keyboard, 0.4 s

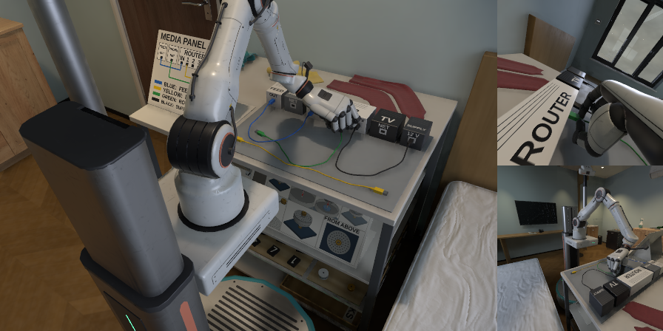R 269 772 1072, 32 95 3, 78 -24 -57, 0, tips 24 56 153, 28 78 156, 9 64 89, -14 61 80, -31 59 72. Base. Camera 797, -5 65 76, 100 8 0

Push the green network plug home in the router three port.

> a2 r1 s6
